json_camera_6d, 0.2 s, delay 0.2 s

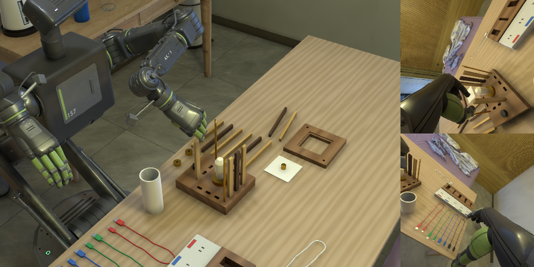R -354 80 1208, 3 77 64, 80 36 -47, 96, tips 15 -12 123, 21 106 124, 4 106 125, -13 107 122, -28 104 102. L -13 7 1437, 29 46 84, -79 -37 48, 12, tips 15 -28 124, 15 -66 125, 7 -44 74, -10 -40 66, -22 -39 60. Base. Camera 1128, -3 -77 -64
{"right": {"position": [-0.354, 0.080, 1.208], "rotation": [0.596, -0.528, 0.606, 0.803, 0.363, -0.473], "gripper": 0.096, "thumb": [0.015, -0.012, 0.123], "index": [0.021, 0.106, 0.124], "middle": [0.004, 0.106, 0.125], "ring": [-0.013, 0.107, 0.122], "little": [-0.028, 0.104, 0.102]}, "left": {"position": [-0.013, 0.007, 1.437], "rotation": [-0.538, 0.802, -0.258, -0.790, -0.375, 0.484], "gripper": 0.012, "thumb": [0.015, -0.028, 0.124], "index": [0.015, -0.066, 0.125], "middle": [0.007, -0.044, 0.074], "ring": [-0.010, -0.040, 0.066], "little": [-0.022, -0.039, 0.060]}, "base": [0.000, 0.000, 0.000]}

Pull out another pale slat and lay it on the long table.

{"right": {"position": [-0.354, 0.080, 1.208], "rotation": [0.596, -0.527, 0.606, 0.803, 0.363, -0.473], "gripper": 0.096, "thumb": [0.015, -0.012, 0.123], "index": [0.021, 0.106, 0.124], "middle": [0.004, 0.106, 0.125], "ring": [-0.013, 0.107, 0.122], "little": [-0.028, 0.104, 0.102]}, "left": {"position": [-0.012, 0.014, 1.443], "rotation": [-0.538, 0.803, -0.257, -0.790, -0.375, 0.484], "gripper": 0.013, "thumb": [0.015, -0.028, 0.124], "index": [0.015, -0.066, 0.125], "middle": [0.007, -0.044, 0.074], "ring": [-0.010, -0.040, 0.066], "little": [-0.021, -0.039, 0.059]}, "base": [0.000, 0.000, 0.000]}
